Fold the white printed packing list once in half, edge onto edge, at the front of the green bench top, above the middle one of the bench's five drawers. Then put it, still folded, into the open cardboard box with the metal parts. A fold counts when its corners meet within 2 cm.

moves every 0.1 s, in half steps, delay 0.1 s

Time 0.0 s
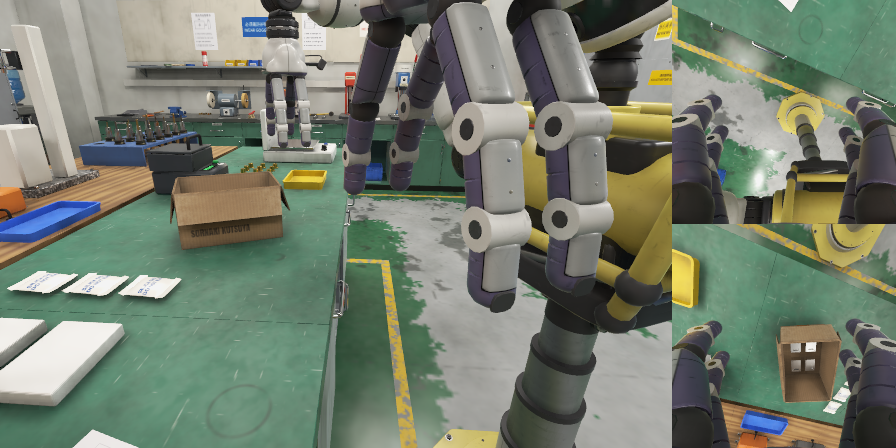C521 R464531507500600500529500404201t529383735i529616735m471616735r471384735e563444571 L519524326500600500471500596202t529617735i529383734m471383734r471617734e576494238

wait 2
R500502500e498496502 L500502500e500498498
Re498490502 Le500494496
Re498484504 Le503490494
Re496480503 Le503488492
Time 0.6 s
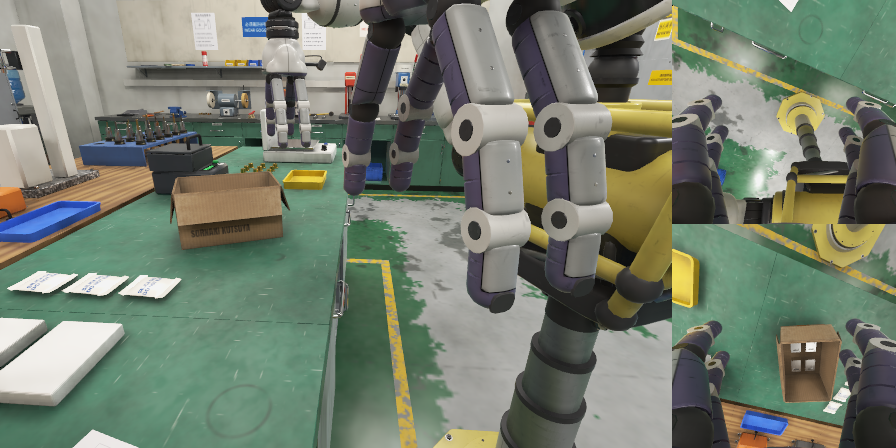C521 R464531507500600500529500404201t529383735i529616735m471616735r471384735e563443571 L519524326500600500471500596202t529617735i529383734m471383734r471617734e576493238

Re495476505 Le503486492
Re495474507 Le503484490
Re493470507 Le503484490
Re493468507 Le503482490
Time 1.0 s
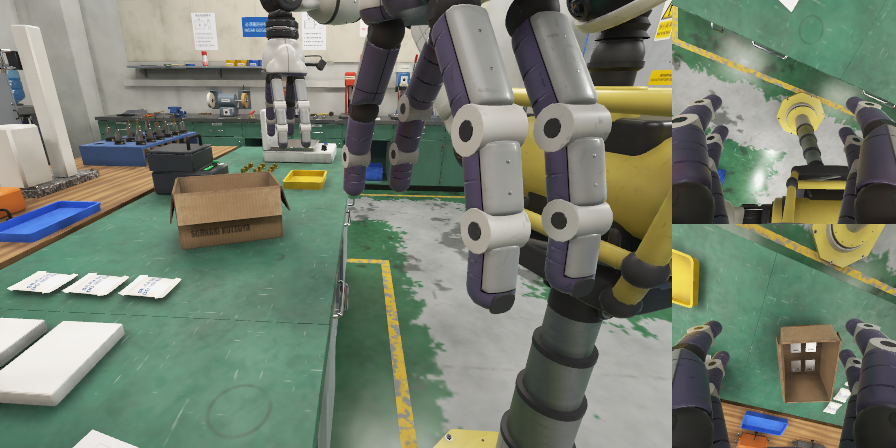C521 R464531507500600500529500404201t529383735i529616735m471616735r471384735e562438572 L519524326500600500471500596202t529617735i529383734m471383734r471617734e576490236

Re493468507 Le503480490
Re493468507 Le503480490
Re493468507 Le503480490
Re491466507 Le503482490
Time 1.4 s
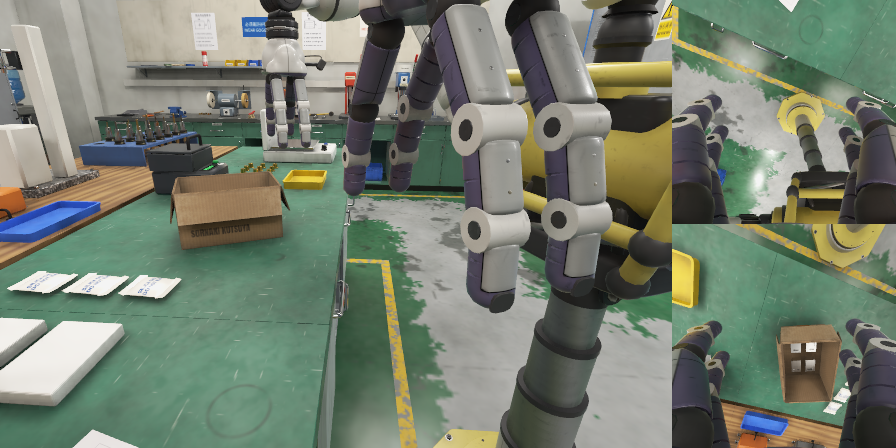C521 R464531507501600500529500404201t529383735i529616735m471616735r471384735e560432573 L519524326500600500471500596202t529617735i529383734m471383734r471617734e577486234

Re491466507 Le503480490
Re491464507 Le503478490
Re491468505 Le503480490
Re493472505 L500498500e503482492
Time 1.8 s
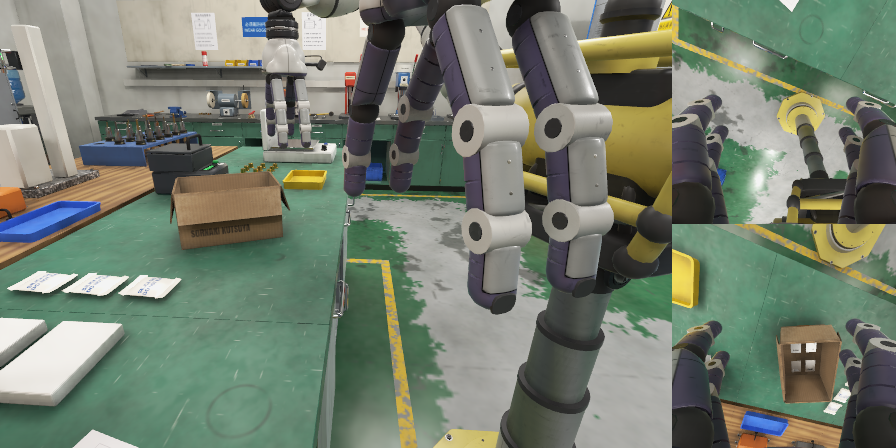C521 R464531507501600500529500404201t529383735i529616735m471616735r471384735e558424574 L519524326500600500471500596202t529617735i529383734m471383734r471617734e577481232

R500498500e496480503 Le503486494
Re496482503 Le503490494
hold
Re500492502 L500498500e500494498
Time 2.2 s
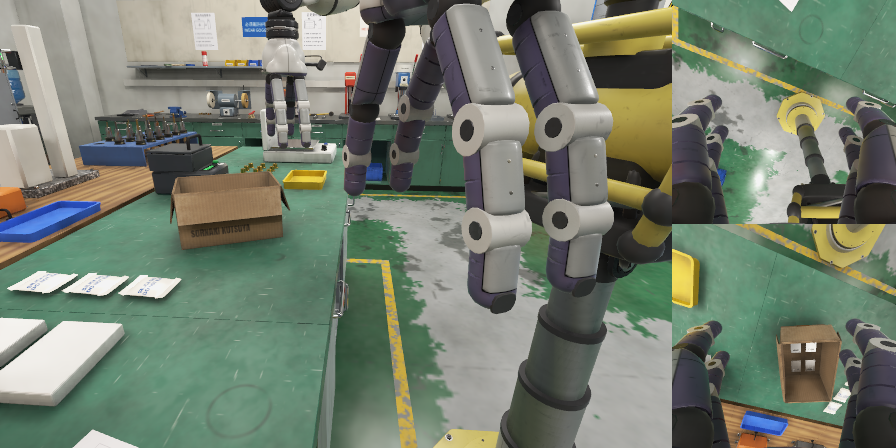C521 R464531507500600500529500404201t529383735i529616735m471616735r471384735e556419575 L519524326500600500471500596202t529617735i529383734m471383734r471617734e577478231

hold
hold
hold
hold
L483500494500504500500t500495500i500505500m500505500r500495500e504486500
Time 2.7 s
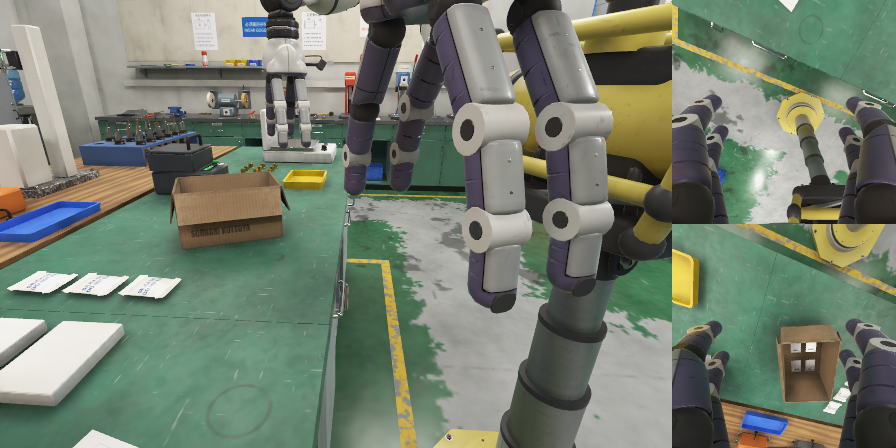C521 R464531507500600500529500404201t529383735i529616735m471616735r471384735e556418575 L519524326500600500471500596202t529617735i529383734m471383734r471617734e577478231

R500498500 L463502486500508500500t500493502i500510503m500510503r500490503e510472503
L450506482500508500500t500496500i500504500m500504500r500496500e511460505
L448512482500510500500t500492499i500509499m500509499r500491499e505472507
L442512481500510502500t500492499i500508499m500508499r500492499e493494507
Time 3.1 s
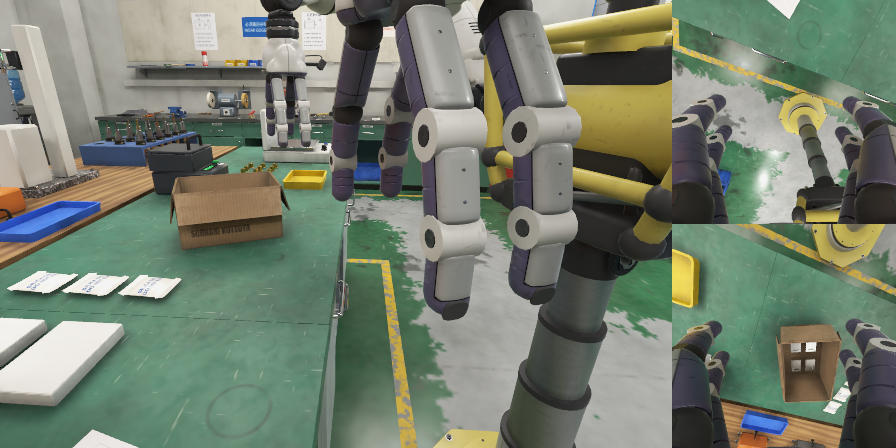C521 R464531507500600500529500404201t529383735i529616735m471616735r471384735e556418575 L513525324501600500475500597195t529611736i529390736m471390736r471610736e578473232

L436516478500512504500t500491499i500510499m500510499r500490499e485512508
L430518475500512504500t500493500i500511500m500511500r500489500e481516508
L429520473500514504500t500493500i500511500m500511500r500489500e479516510
L429524471500514504500t500493500i500511500m500511500r500489500
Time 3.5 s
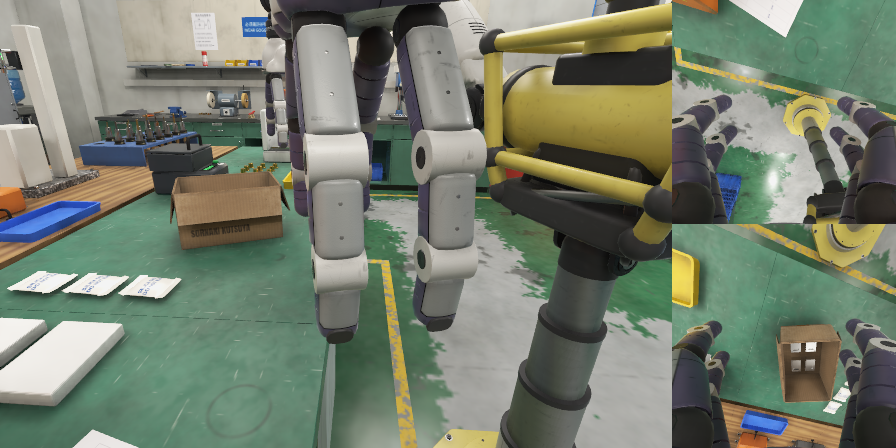C521 R464531507500600501529500404201t529383735i529616735m471616735r471384735e556418575 L500528319502600500484500599173t529600734i529402735m471402735r471598735e575473234

L431530471500514504500t500493500i500511500m500511500r500489500
L429532471497514506500t500493500i500511500m500511500r500489500
L429536473497516506500t500492500i500511500m500511500r500489500
L427538473497516506500t500491500i500511500m500511500r500489500
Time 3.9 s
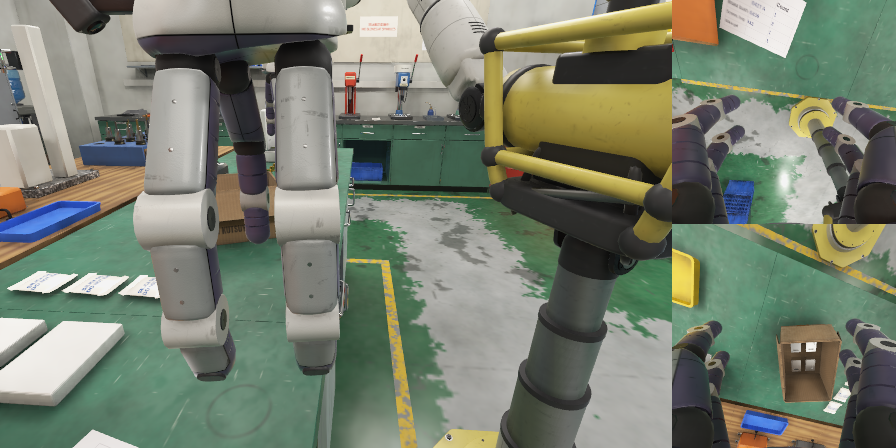C521 R464531507500600501529501404201t529383735i529616735m471616735r471384735e556418575 L485533313502600501496499600150t529591735i529416735m471416735r471584735e569478237

L427540471498516504500t500491500i500511500m500511500r500488500
L429542471498516504500t500491500i500512500m500512500r500488500
L431544471499516506500t500491500i500512500m500512500r500488500e480518516
L433546470497516506500t500490500i500512500m500512500r500488500
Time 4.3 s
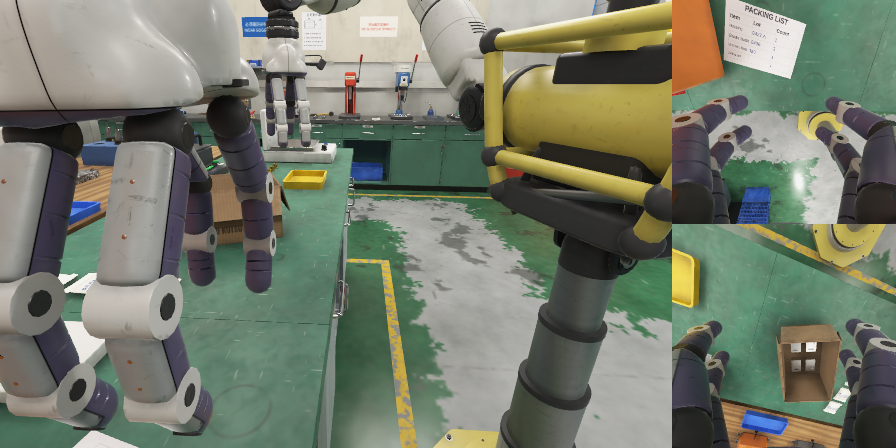C521 R464531507500600501529501404201t529383735i529616735m471616735r471384735e556418575 L470542307502600501509499600125t529580735i529429735m471429735r471570735e562483242

L435544470497516506500t500490500i500512500m500512500r500488500
L437542474497514506500t500490500i500512500m500512500r500488500
L441544475497514506500t500489500i500512500m500512500r500488500
L444544477497512506500t500488500i500512500m500512500r500488500
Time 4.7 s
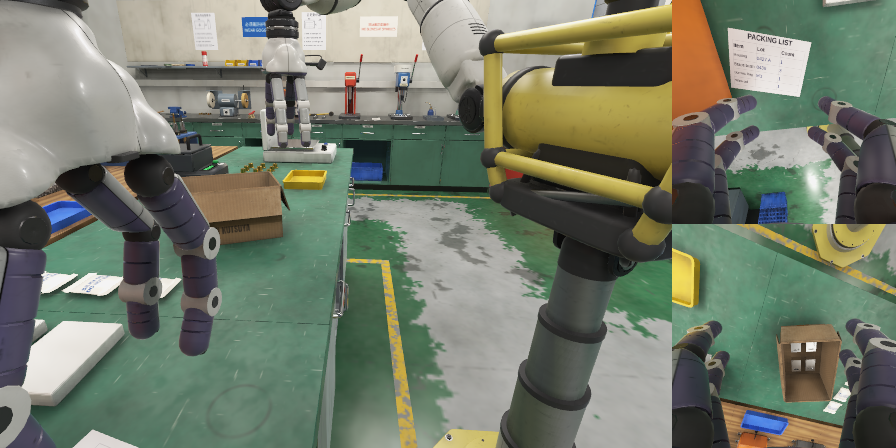C521 R464531507500600501529500404201t529383735i529616735m471616735r471384735e556418575 L456551301502600501520498598098t529567735i529444735m471444735r471556735e557488247

L448546480497510506500t500488500i500512500m500512500r500488500
L454548480497506506500t500488500i500513500m500513500r500487500
L458548483498504504500t500488500i500513500m500513500r500487500
L463546486498504504500t500488500i500512500m500512500r500488500
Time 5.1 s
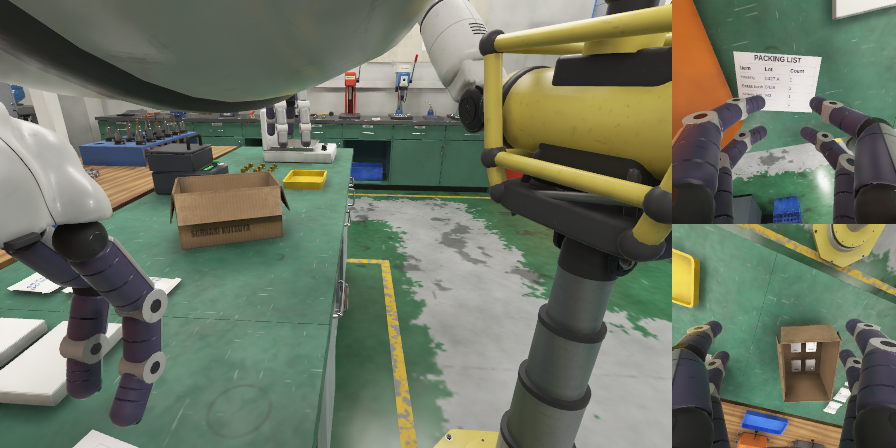C521 R464531507500600501529501404201t529383735i529616735m471616735r471384735e556418575 L445561296501600501528499596069t529552735i529458735m471458735r471541735e551493252

L466544484498504504500t500488500i500506500m500506500r500494500
L471538486498504504500t500488500i500506500m500506500r500494500
L477534489t500488500
L485520494498502504500t500496499i500508498m500508498r500492498
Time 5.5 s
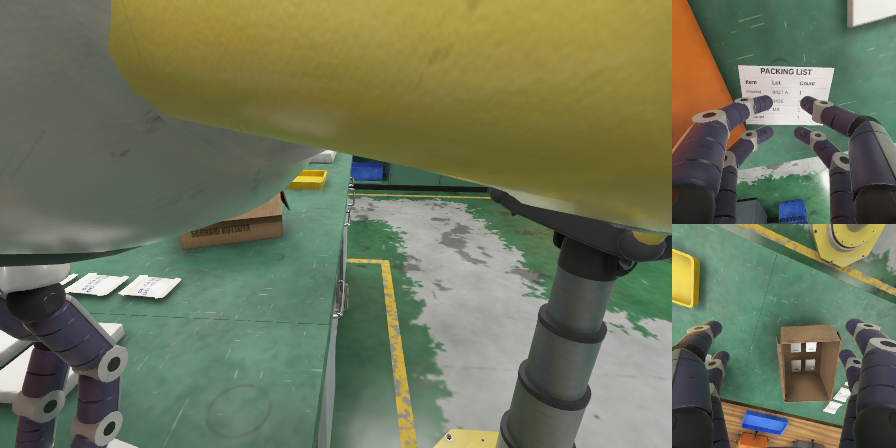C521 R464531507500600500529500404201t529383735i529616735m471616735r471384735e556418575 L437570293501600501531499595042t529537735i529469735m471469735r471531735e547497256

L494508497t500489496i500520493m500520493r500480493
Lt500497499i500505498m500505498r500496498
Lt500490498i500510497m500510497r500491497
Lt500502503i500488504m500488504r500512504
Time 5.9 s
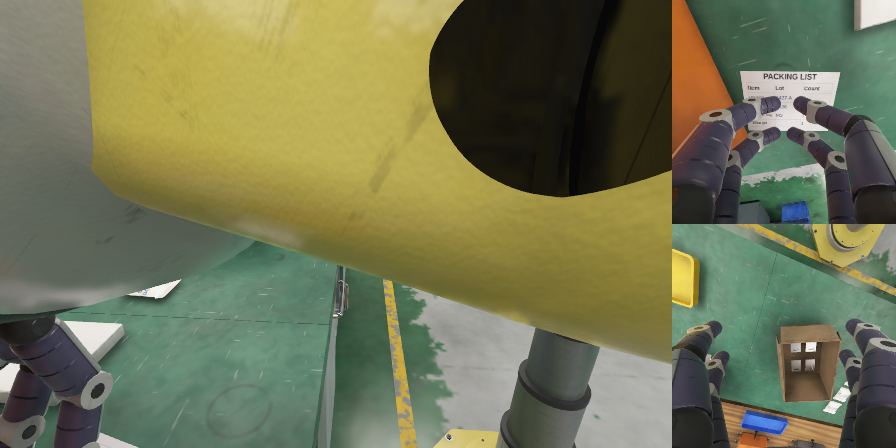C521 R464531507500600500529500404201t529383735i529616735m471616735r471384735e556418575 L436572292500600500532500595016t529526732i529484730m471484730r471516730e547499257

hold
hold
Li500496501m500496501
hold
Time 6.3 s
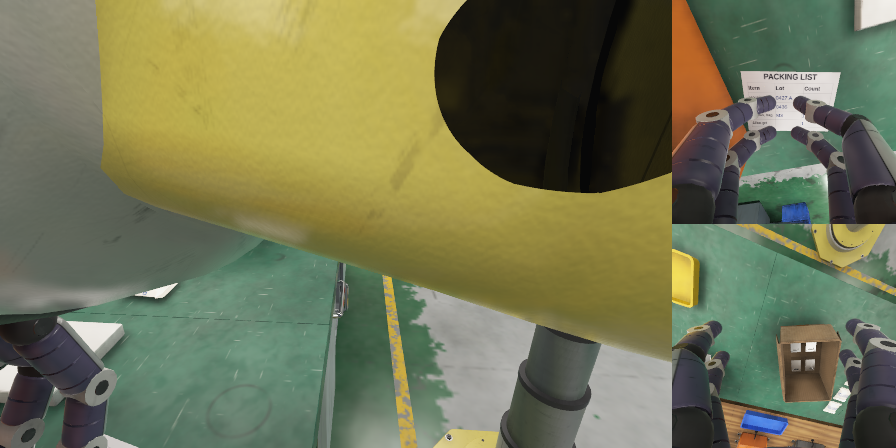C521 R464531507500600500529500404201t529383735i529616735m471616735r471384735e556418575 L436572292500600500532500595028t529527735i529473734m471473734r471527734e547498257

hold
L500504500
L502510502
L502518502
L500524502
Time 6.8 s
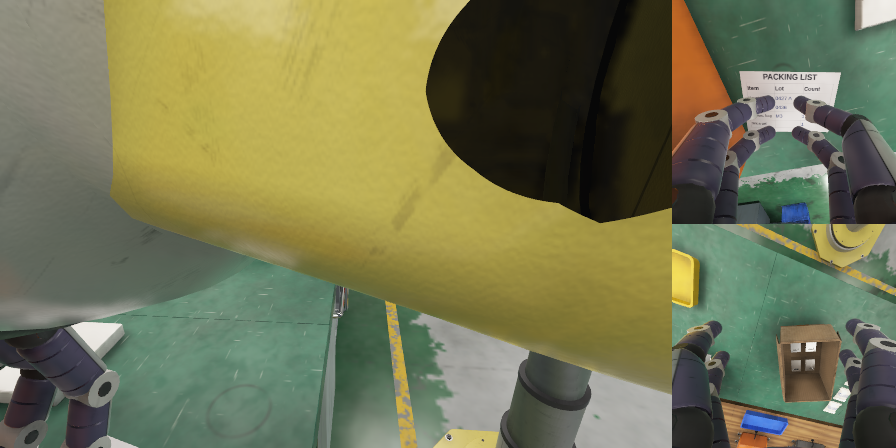C521 R464531507500600500529500404201t529383735i529616735m471616735r471384735e556418575 L436574292500600500532500595029t529527735i529473734m471473734r471527734e547499256

L500528504
L502528504
L502530504
L502530502
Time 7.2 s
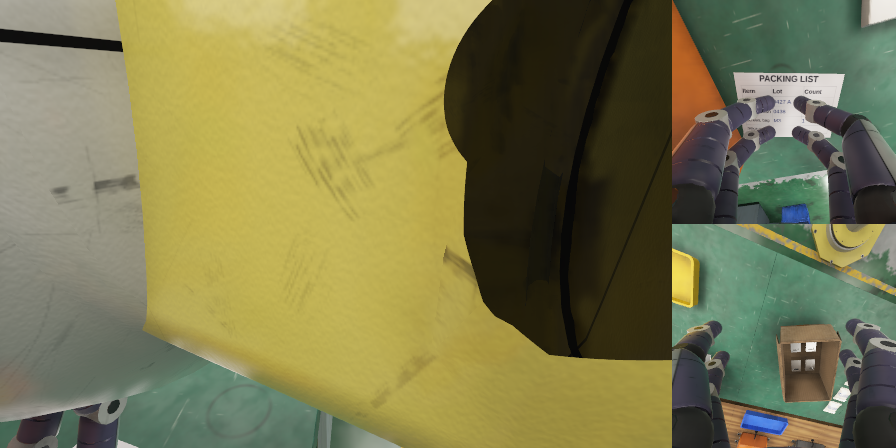C521 R464531507500600500529500404201t529383735i529616735m471616735r471384735e556418575 L436579293500600500532500595029t529527735i529473734m471473734r471527734e547502256

L500528500502498500500
L500526500
L502520500
L502514500
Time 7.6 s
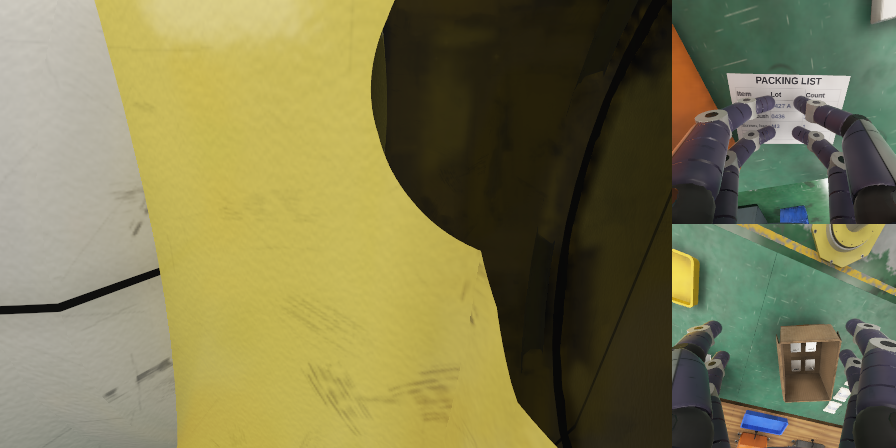C521 R464531507500600500529500404201t529383735i529616735m471616735r471384735e556418575 L436586293500600500531499595029t529527735i529473734m471473734r471527734e547505256

L500506500
hold
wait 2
L500502500
L500506500
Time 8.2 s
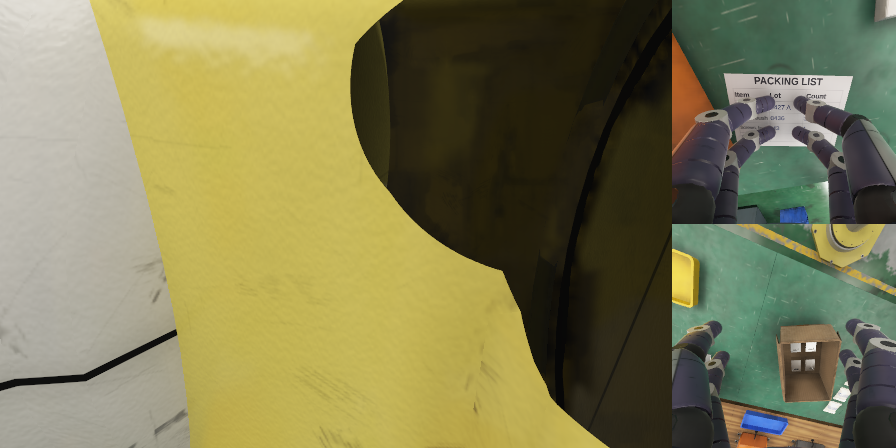C521 R464531507500600500529500404201t529383735i529616735m471616735r471384735e556418575 L436587293500600500531500595029t529527735i529473734m471473734r471527734e547506255

hold
hold
L500504504
L503506508498502500500
L505504513498504500500
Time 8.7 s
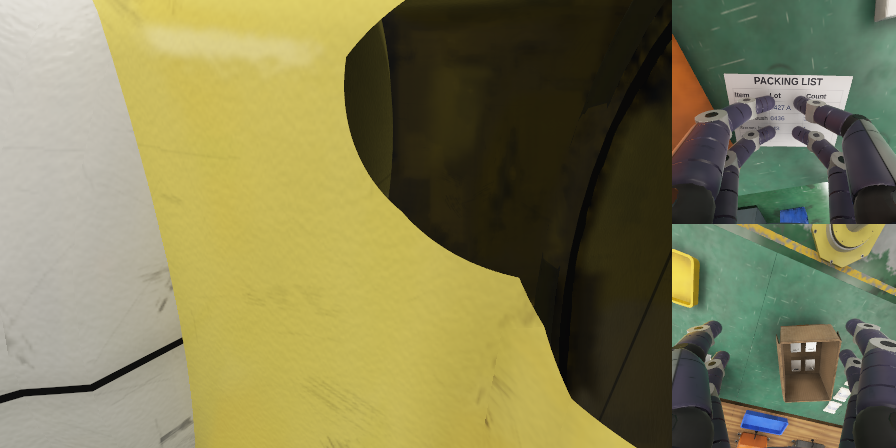C521 R464531507500600500529500404201t529383735i529616735m471616735r471384735e556418575 L436587294500600501531500595029t529527735i529473734m471473734r471527734e547506255

L508504517500506500500
L509504523500506500500t500502499
L511504527500508500500t500502499
L512504536500508500500t500502500
